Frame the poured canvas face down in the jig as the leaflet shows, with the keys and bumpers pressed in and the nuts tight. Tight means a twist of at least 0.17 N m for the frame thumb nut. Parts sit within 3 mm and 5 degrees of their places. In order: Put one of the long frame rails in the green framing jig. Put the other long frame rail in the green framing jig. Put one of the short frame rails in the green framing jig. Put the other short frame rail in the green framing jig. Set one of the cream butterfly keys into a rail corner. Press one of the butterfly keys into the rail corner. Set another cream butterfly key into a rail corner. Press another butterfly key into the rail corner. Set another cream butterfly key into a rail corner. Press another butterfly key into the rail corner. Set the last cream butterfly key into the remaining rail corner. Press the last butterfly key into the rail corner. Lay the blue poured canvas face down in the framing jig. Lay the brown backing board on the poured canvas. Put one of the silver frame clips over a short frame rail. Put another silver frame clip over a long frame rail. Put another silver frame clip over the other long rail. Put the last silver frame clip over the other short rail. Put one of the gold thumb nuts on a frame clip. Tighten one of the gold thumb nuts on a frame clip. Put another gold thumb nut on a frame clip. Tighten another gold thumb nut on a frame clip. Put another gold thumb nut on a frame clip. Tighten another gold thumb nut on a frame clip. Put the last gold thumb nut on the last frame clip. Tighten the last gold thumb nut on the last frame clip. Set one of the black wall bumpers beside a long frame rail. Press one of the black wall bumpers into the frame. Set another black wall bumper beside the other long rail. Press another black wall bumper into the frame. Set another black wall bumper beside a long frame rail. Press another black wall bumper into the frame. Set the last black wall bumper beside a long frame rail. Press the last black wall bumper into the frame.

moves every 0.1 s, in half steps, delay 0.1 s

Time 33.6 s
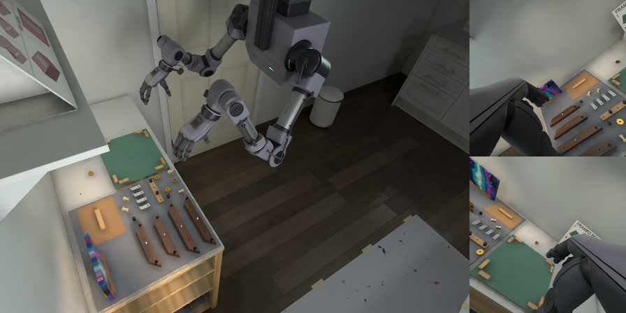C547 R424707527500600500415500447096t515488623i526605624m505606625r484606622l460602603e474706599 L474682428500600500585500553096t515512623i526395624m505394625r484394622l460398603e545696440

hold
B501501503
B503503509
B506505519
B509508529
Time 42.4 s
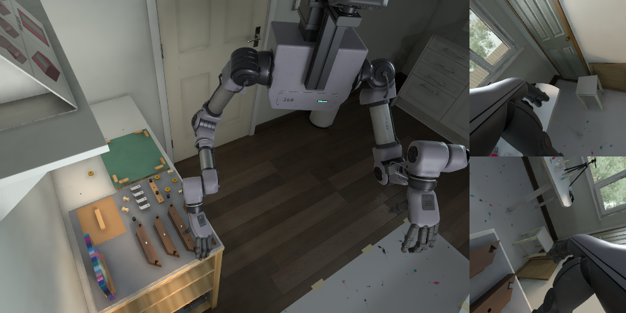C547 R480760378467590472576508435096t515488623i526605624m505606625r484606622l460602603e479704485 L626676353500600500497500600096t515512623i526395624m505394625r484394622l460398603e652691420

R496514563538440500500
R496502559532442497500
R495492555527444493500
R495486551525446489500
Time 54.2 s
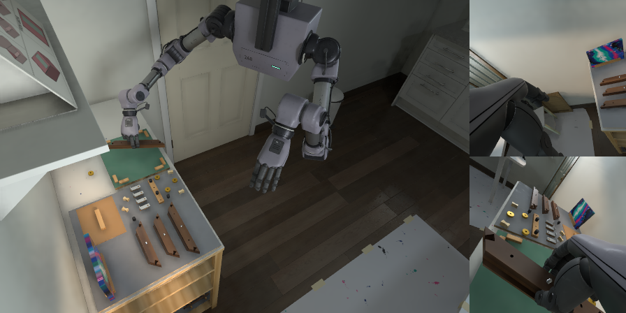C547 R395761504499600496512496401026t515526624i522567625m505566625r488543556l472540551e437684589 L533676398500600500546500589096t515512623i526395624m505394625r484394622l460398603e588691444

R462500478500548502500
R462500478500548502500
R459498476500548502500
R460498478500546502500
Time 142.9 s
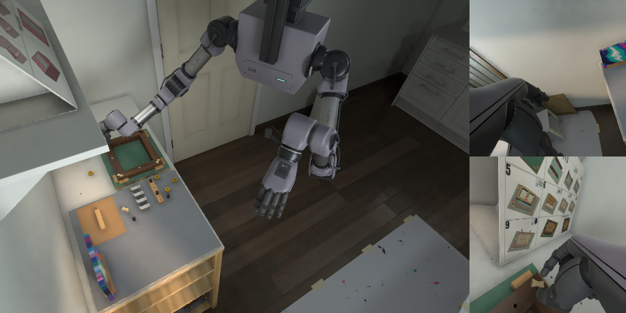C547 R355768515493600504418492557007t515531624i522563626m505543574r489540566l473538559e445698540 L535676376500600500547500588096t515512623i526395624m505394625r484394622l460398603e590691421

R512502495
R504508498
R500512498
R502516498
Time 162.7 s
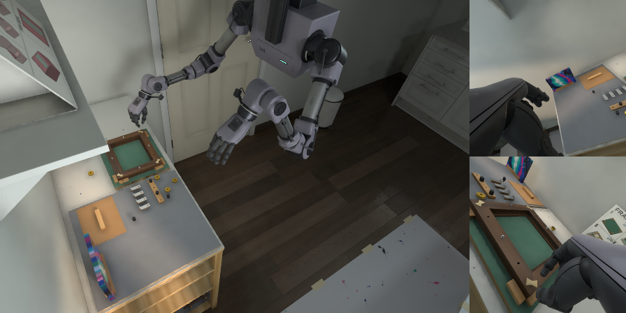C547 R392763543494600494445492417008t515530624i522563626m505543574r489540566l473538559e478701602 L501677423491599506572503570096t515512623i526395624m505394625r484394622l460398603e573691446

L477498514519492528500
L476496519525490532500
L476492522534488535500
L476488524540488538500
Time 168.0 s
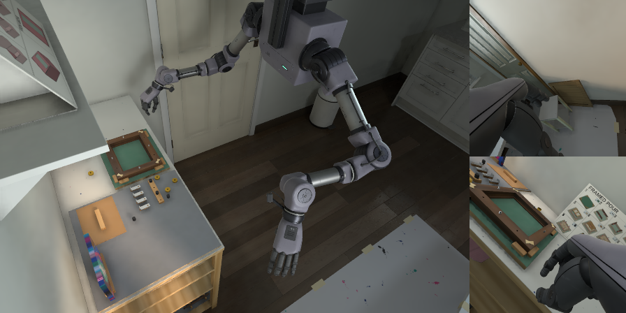C547 R402763571493600495426492433008t515530624i522563626m505543574r489540566l473538559e498701606 L543719350499600497529503596096t515512623i526395624m505394625r484394622l460398603e626672418

B511533421
B511533421
B511533421
B511534420
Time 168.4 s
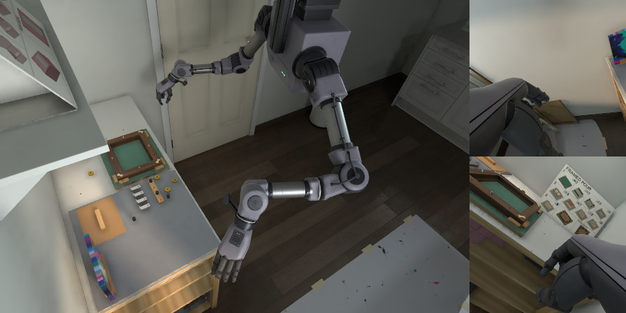C547 R418763595492600497412492453008t515530624i522563626m505543574r489540566l473538559e518701606 L502719347499600497551503586096t515512623i526395624m505394625r484394622l460398603e599672393

B511533422
B511532424
B510530429
B509527435
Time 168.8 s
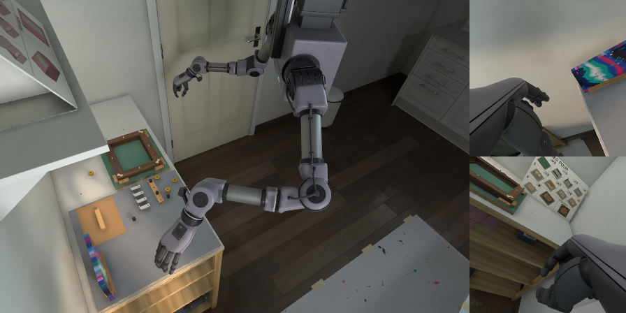C547 R438763613492600499404492474008t515530624i522563626m505543574r489540566l473538559e539701601 L462719353498600497569503572096t515512623i526395624m505394625r484394622l460398603e567672375

B508525441
B506522448
B505519456
B504514467
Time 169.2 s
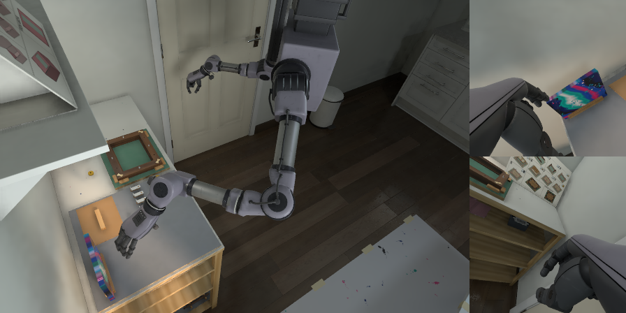C547 R455763624491600500401492491008t515530624i522563626m505543574r489540566l473538559e553701594 L435719363498600498581503559096t515512623i526395624m505394625r484394622l460398603e541672366

B503510475
B502506486
hold
hold
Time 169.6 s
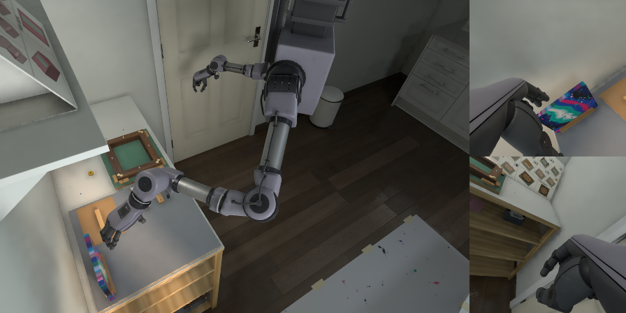C547 R462763627492600501400492498008t515530624i522563626m505543574r489540566l473538559e559701590 L425719368497600498584503554096t515512623i526395624m505394625r484394622l460398603e529671364

hold
hold
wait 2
Lr500504501
Lr502523499l503512505
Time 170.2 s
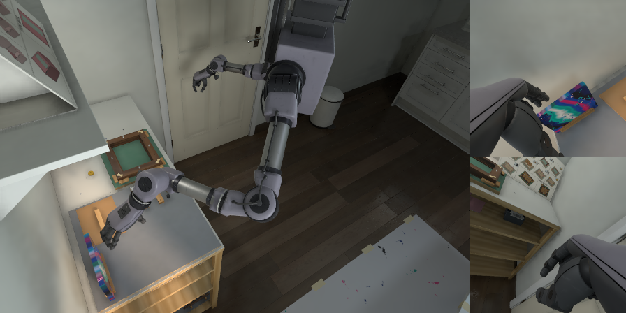C547 R462763627492600501400492497008t515530624i522563626m505543574r489540566l473538559e559701590 L425719368497600498584503554096t515512623i526395624m505394625r484394622l460398603e529671364

Lr505557480l509543503
Lr504558455l512561479
Lr502535451l509545455
Ll503518457
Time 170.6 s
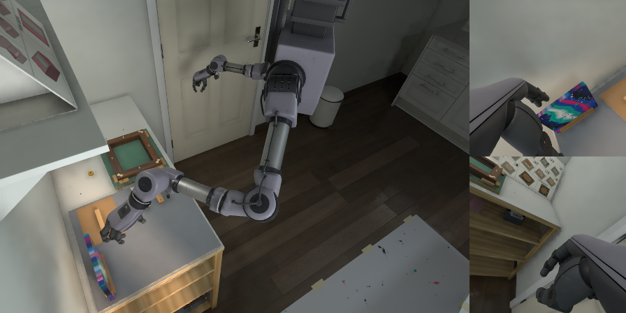C547 R462763627492600501400492497008t515530624i522563626m505543574r489540566l473538559e559701590 L425719368497600498584503554096t515512623i526395624m505394625r489451600l470444603e529671364

hold
Lr500500495
L498500498t500498501i500502501m500502500r500499496l500500498
L491504495t500494501i499505501m500506500
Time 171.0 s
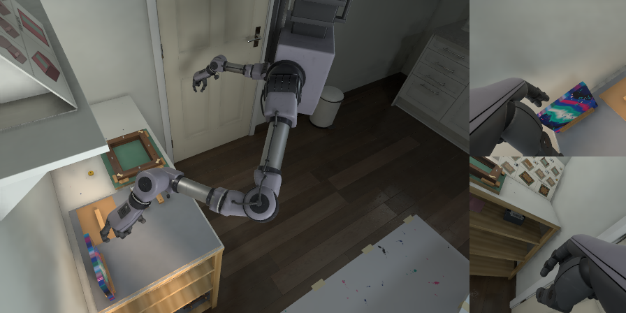C547 R462763627492600501400492497008t515530624i522563626m505543574r489540566l473538559e559701590 L425719368497600498584503554096t515512623i526395624m505394625r489461569l473462561e529671364

L483508490t500492501i499508501m500509500r500500499
L470510485t500490501i499510500m500510500
L460512480t500490500i499510500m500510500
L456514478t500490500i499510500m500511500
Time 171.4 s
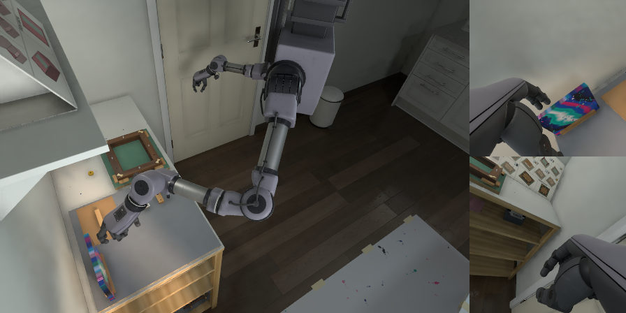C547 R462763627492600501400492497008t515530624i522563626m505543574r489540566l473538559e559701590 L422720365497600498584503554085t515503624i525404626m505403625r489460566l473462560e526677368

L456516478t500490500i499510500m500511500
L456518478t500489500i499510500m500511500
L456518478t500489500i499510500m500510500
L456520478t500491500i500505500m500505500
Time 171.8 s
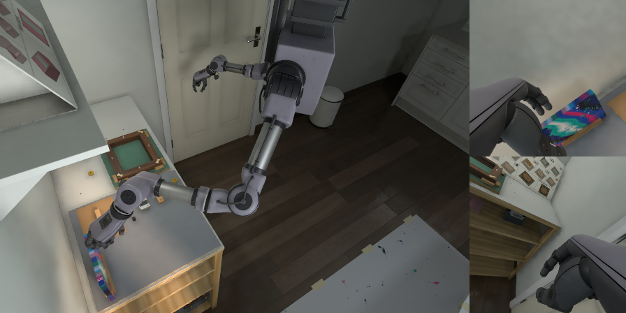C547 R462763627492600501400492497008t515530624i522563626m505543574r489540566l473538559e559701590 L412724361498600499584503554058t515490625i524418626m505417625r489460566l473462560e516684378

L457520476t500497500i500505500m500505500
L462522480t500497500
L466528483500502502500t500497499i500504499l500500499
L475536486t500501500i500501500
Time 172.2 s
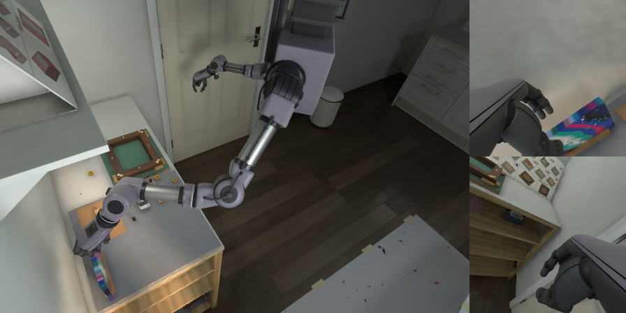C547 R462763627492600501400492497008t515530624i522563626m505543574r489540566l473538559e559701590 L404728357498600499584502554044t515483625i523424626m505424625r489460566l473462560e505686387

L483540490t499500500i500499500
L489532493498498500500i500499500
L494522497t500499500l500500501
L498510496
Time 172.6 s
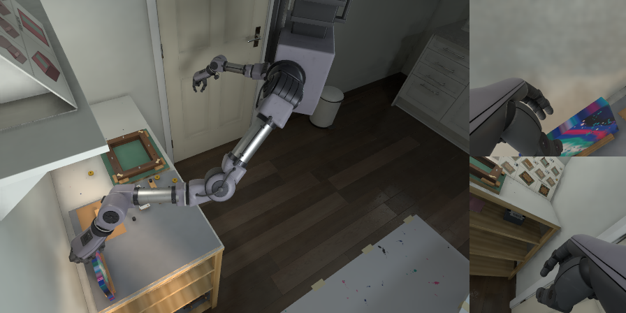C547 R462763627492600501400492497008t515530624i522563626m505543574r489540566l473538559e559701590 L398736354497600499585503553041t515482624i523425625m505425625r489460566l473462559e498686392

hold
hold
hold
L498506502
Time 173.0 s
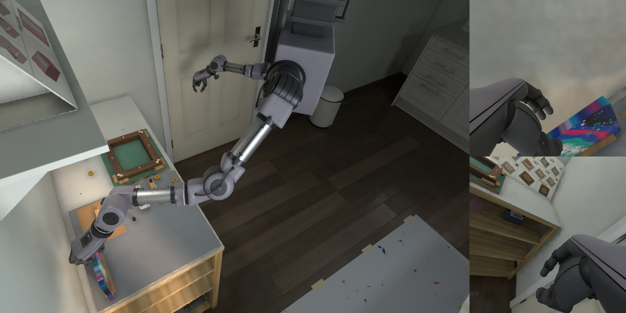C547 R462763627492600501400492497008t515530624i522563626m505543574r489540566l473538559e559701590 L398737353497600499584503553041t515481624i523426625m505425625r489460566l473462560e498686393

L498516502
L498528500
L500534500
L500534500
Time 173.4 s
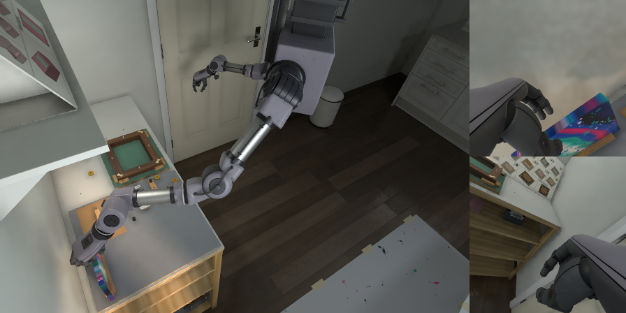C547 R462763627492600501400492497008t515530624i522563626m505543574r489540566l473538559e559701590 L398741354497600499584503554041t515481624i523426625m505425625r489460566l473462560e496686395

L500530500
L500520500
L500512498
L500506498
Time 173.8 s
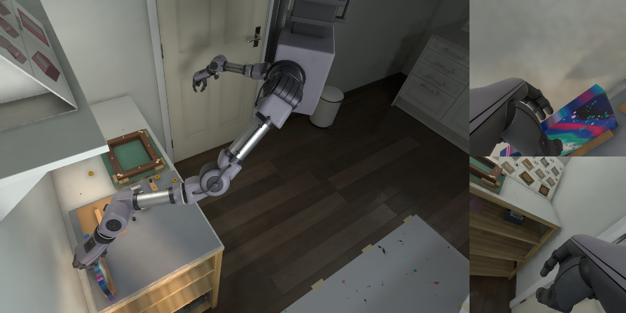C547 R462763627492600501400492497008t515530624i522563626m505543574r489540566l473538559e559701590 L398747354497600499584503553041t515481624i523426625m505425625r489460566l473462560e495687397

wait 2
Lt500498500i500501500m500502500
Lt500495500i500504500m500505500
Li500504500m500505500
Lt500496500i500504500m500505500
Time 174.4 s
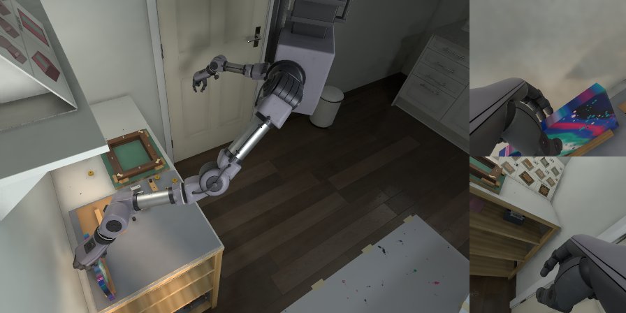C547 R462763627492600501400492497008t515530624i522563626m505543574r489540566l473538559e559701590 L398747353497600499584503553037t515479624i523427625m505428625r489460566l473462560e494686397

Lt500496500i500504500m500505500
Lt500496500i500504500m500505500
Lt500496500i500504500m500505500
Lt500496500i500504500m500505500
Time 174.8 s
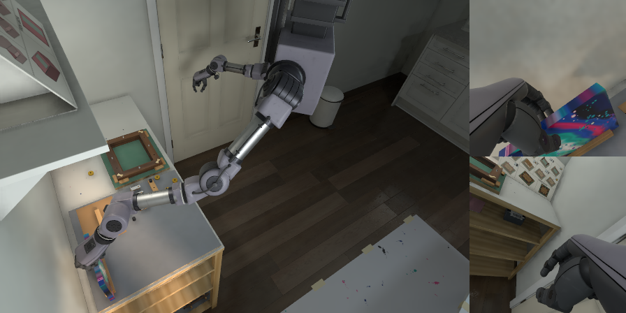C547 R462763627492600501400492497008t515530624i522563626m505543574r489540566l473538559e559701590 L398747354497600499584503553026t515474624i522432625m505434625r489460566l473462560e494686397

Lt500496500i500504500m500505500
Lt500496500i500504500m500505500
Lt500496500i500504500m500505500
Lt499500500i500505500m500501500
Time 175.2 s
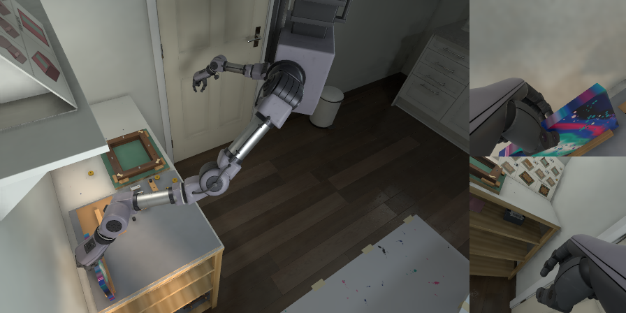C547 R462763627492600501400492497008t515530624i522563626m505543574r489540566l473538559e559701590 L398747354497600499584503553016t515470625i522437625m505440626r489460566l473462560e494686397

Li500505500m500500499
Lt500500499i500505500
Lt501492498i500502499m500504498
L500498502t502478493i499508496m500510496r500500498l500500498
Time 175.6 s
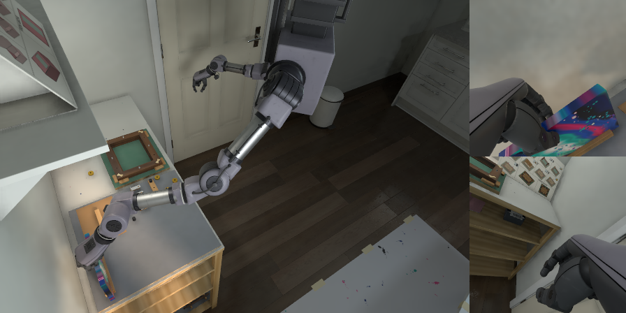C547 R462763627492600501400492497008t515530624i522563626m505543574r489540566l473538559e559701590 L398747354497600499584503553014t515471625i521442626m505441625r489460566l473462560e494686397

L500494502t504467487i499514494m500515493r500500497
L498484500t504466485i499517493m500516492r500500497l500500497
L498476498m500516492r500500497
L500470498m500516492r500500497l500500498
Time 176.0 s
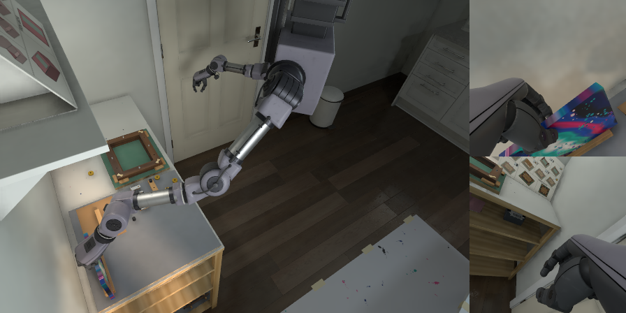C547 R462763627492600501400492497008t515530624i522563626m505543574r489540566l473538559e559701590 L398747354497600499584503554008t515466624i521443625m505443625r489460564l473462558e495687397

L500464500r500500497l500500498
L500456502r500500497l500500498
L500454502
L502462502m500516491r500499497l500499498
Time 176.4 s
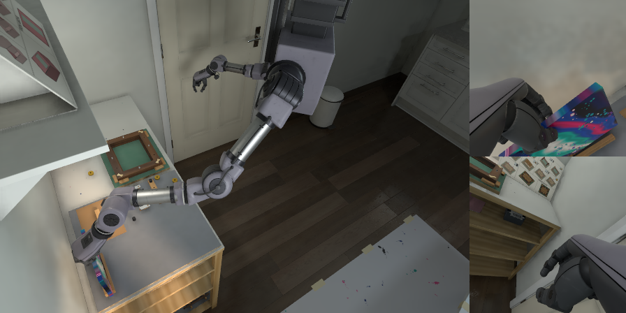C547 R462763627492600501400492497008t515530624i522563626m505543574r489540566l473538559e559701590 L398738354497600499584503553007t515465624i521443625m505443625r489460559l473462555e497686394

L502472502
L502486502
Lr500498499l500499498
hold
